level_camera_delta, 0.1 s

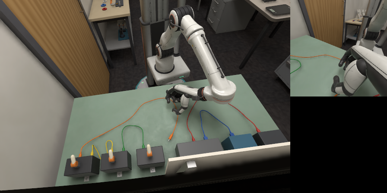R 78 695 398, -50 83 -22, -40 0 92, 24, tips 23 32 158, 24 93 157, 9 62 105, -14 57 94, -30 56 85. Base. Camera 748, -8 82 56, 100 9 0

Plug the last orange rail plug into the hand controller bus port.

R505502461499497502490t501510497i500497500m500500500r500500500l500500499
